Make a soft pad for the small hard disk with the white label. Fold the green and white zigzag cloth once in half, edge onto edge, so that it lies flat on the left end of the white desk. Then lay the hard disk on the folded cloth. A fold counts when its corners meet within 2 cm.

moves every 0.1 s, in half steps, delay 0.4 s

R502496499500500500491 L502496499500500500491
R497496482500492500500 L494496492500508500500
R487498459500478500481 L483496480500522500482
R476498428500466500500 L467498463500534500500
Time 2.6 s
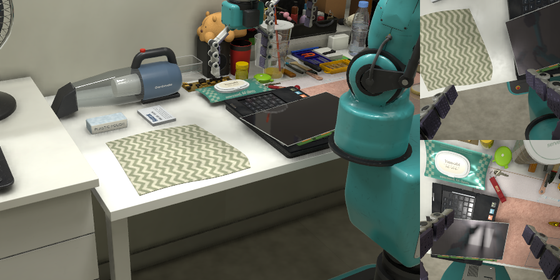C528 R557620642500600500588500547116e635523579 L518621559500600500588500547116e598515505

R465498402500458500492 L455500449500542500491
R456498382500456500500 L445502440500544500500
R455500373500456500491 L442502436499544502491
R453502371499456502500 L440504436499544502500
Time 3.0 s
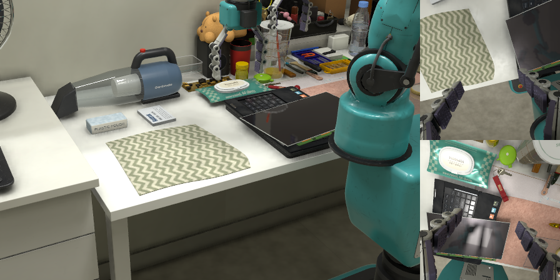C528 R556620638500600500585500553097e635522578 L517621557500600500591500541097e598515506

R455506372499456502491 L440506436499544502491
R455506372498456501500 L440510436499544502500
R455508372498456499491 L440512436499544502491
R455510372498456499500 L442516436498542501500
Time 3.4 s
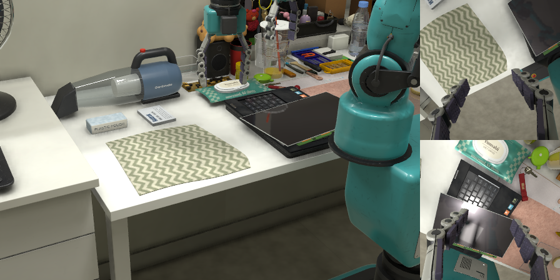C528 R549621619500600501569499572079e635521572 L507622548500600500599499517079e595515509

R456514370498456499491 L441518438498542501491
R455516372498456501500 L443522439498544501500
R455520372498456501492 L443526439499544502491
R455522373499456502500 L445532441499544502500
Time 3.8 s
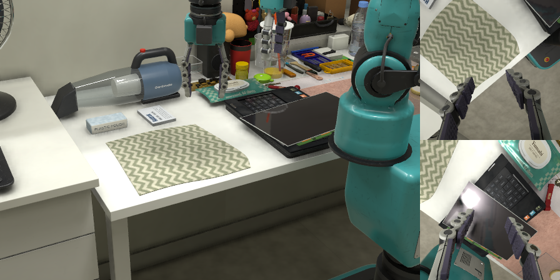C528 R541622598500600501549499587060e634520567 L497624537500600501600500491061e588514513

R455528373499458502492 L448538443499544502493
R456534376499458502500 L452544446499544502500
R455540378498456499500 L455550449500544500500
R459546381498456499500 L458558454498544499500
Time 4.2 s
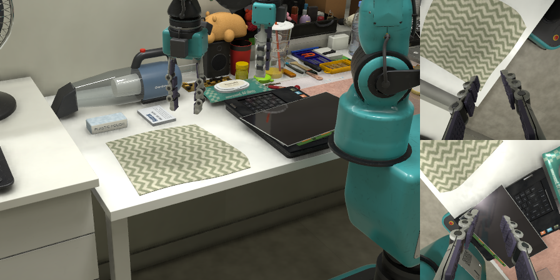C528 R533626577500600500525499597042e629522562 L487628527500600501594500467042e578514515

R460556383498456499500 L462564459498544501500
R462570392498456501500 L469570465499544502500
R465582402498456501500 L475574472499544502500
R472590419499456502500 L483574480500542500500
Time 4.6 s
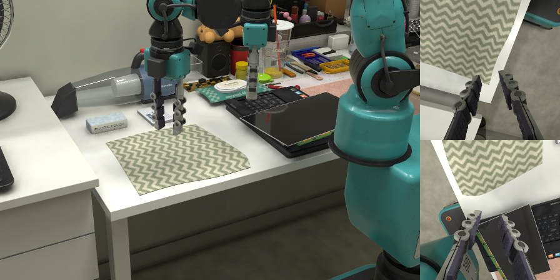C528 R525632557500600501501499600034e622525556 L479636519500600501583500444034e566516515

R481594440499456502500 L489570486500542500500
R489584461500462500500 L495558490500538500500
R496568478498470499500 L499544496499530502500
R499544489498480499500 L501528498499520502500
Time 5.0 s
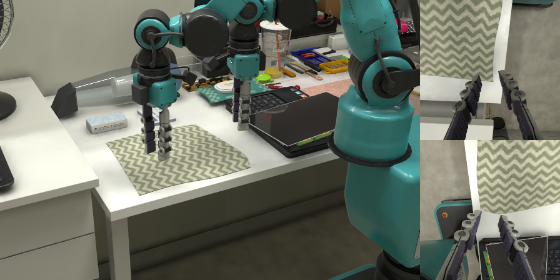C528 R518644539500600500475500597034e612532550 L473649513500600500566500425034e552521513

R501524496
hold
L502498499
hold
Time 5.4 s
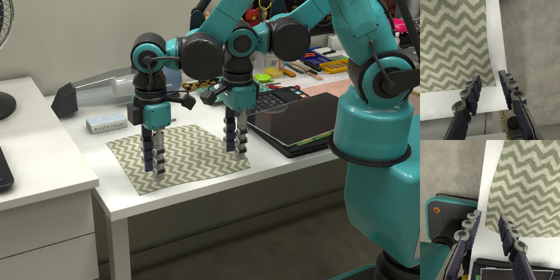C528 R516658533500600500456500590034e603540546 L472659512500600500550500413034e543526513

hold
hold
hold
R504494499 L502494499
R504492499 L504494499
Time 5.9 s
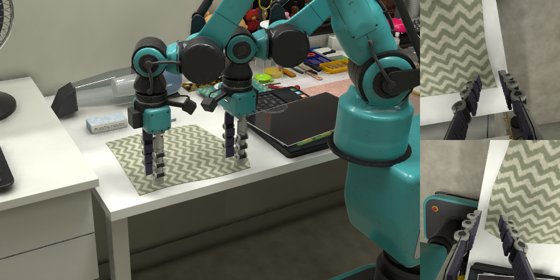C528 R516660532500600500453500588034e601542546 L472660512500600500547500412034e541527513

hold
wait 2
R503520503 L501516504
R502540507 L498536508
R502548507 L498544508
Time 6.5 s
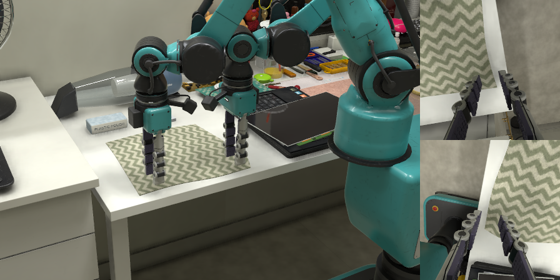C528 R516660532500600500453500588034e602541546 L472660511500600500547500412034e541526513

R501540502 L499538504
R502524501 L502522501
hold
R502508499500500500500 L502506499499500498500
hold
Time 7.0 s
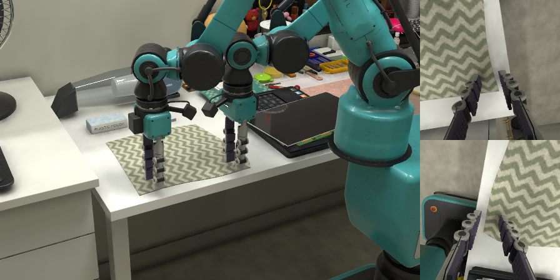C528 R516665533500600500453500588034e599544546 L471665512500600500547500412034e537529513

hold
hold
R502506501498500499490 L500506500498500499490
R501506502498500499480 L499504502498500499480
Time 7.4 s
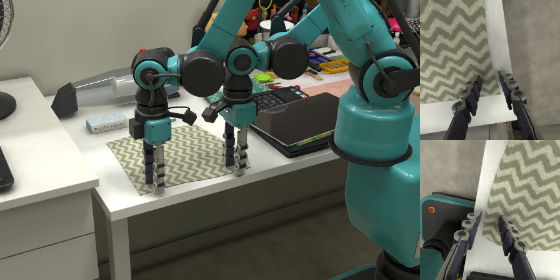C528 R516667533499600500453499588034e598545545 L471667513499600501547501412034e535530513

R499506504 L498504506
R498506506499500498472 L498504506499500498473
R498504506 L496504505
R498504506498500499500 L496502505
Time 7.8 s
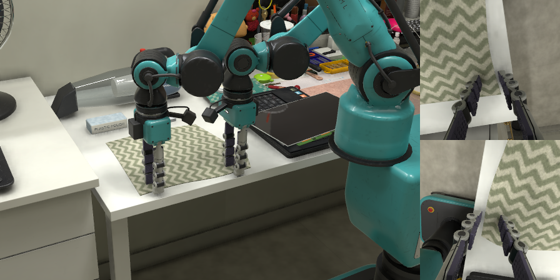C528 R516667534499600501453499588034e598545545 L471667513500600501547501412034e535530513

R498504506
hold
hold
R499500502 L499498502
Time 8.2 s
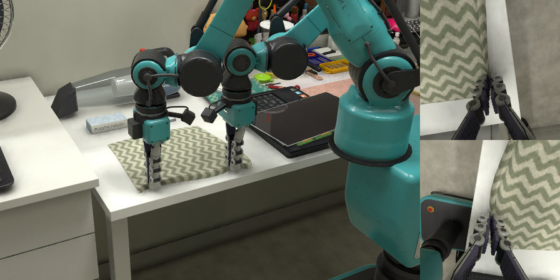C528 R515668534500600501453499588002e598545546 L471668514500600500547500412002e534531514

R498484508 L498482508
R493464515 L493462517
R487444528 L487444528
R485438535 L485438535
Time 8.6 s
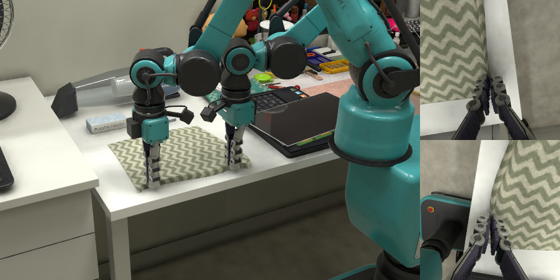C528 R515667535500600500453500588002e598546546 L471667514500600500547500412002e534531514

R489454530 L487454528
hold
R499490504
hold
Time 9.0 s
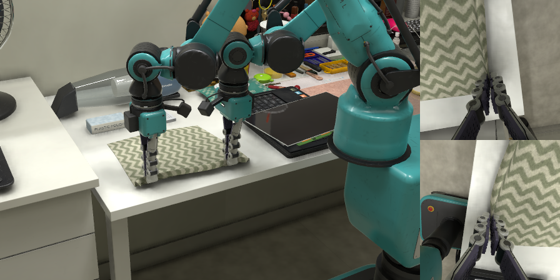C528 R514663537500600500453500588002e599544547 L469663517501600500547500412002e537529515

hold
hold
R489472522 L494472521
R476450545 L483450543
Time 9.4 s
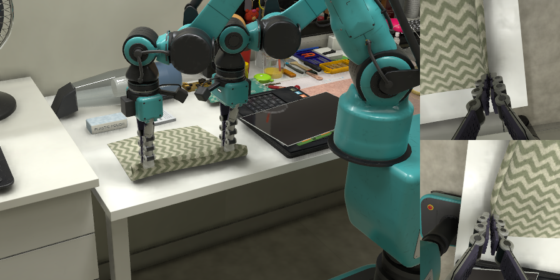C528 R512658541500600500453500588002e601542549 L467658520501600500547500412002e540527516

R463436568 L471436567499502502500
R455440580 L467440582
R447458591500502500500 L461458588
R444478594 L460478592
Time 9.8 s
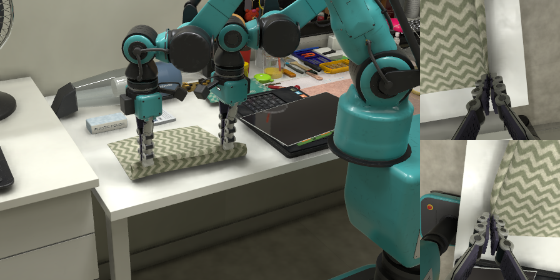C528 R511656542500600500453500588002e601542549 L466656522501600500547500412002e541527516

R443508598 L457508594
R446532596 L457532594500502500500
R449556591 L461556588
R454572582 L466572579
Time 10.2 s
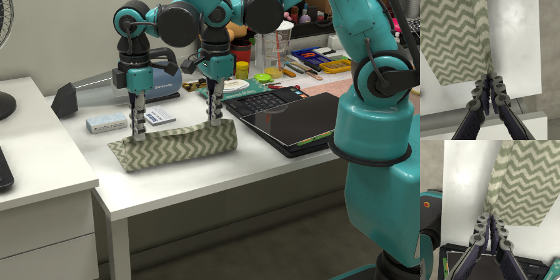C528 R503648556500600500454501589002e600542555 L460648535500600500546500411002e543525520

R460576569 L471576567
R469570555502500501528 L477570554502500501528
R481548534 L487548536
hold
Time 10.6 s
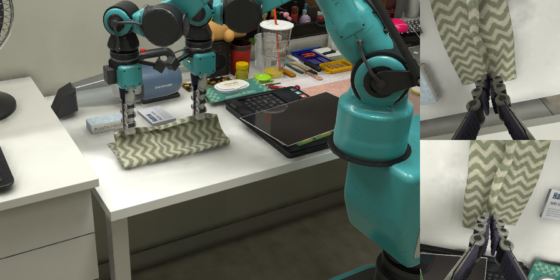C528 R494654572501600499454501589002e593551562 L453654550500600499546499411002e536531527

hold
R502498501
hold
R499498502 L499498502
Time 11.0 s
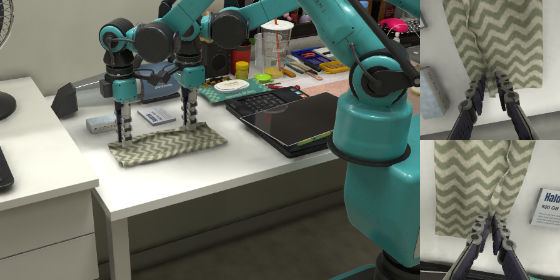C528 R488665580501600500454500589017e586563566 L449665559500600500546499411031e527540533

R497498511 L495498511
R491498522499500502487 L489498522500500500488
R486500531 L486498531
R483500535500500500482 L483500535499500502483
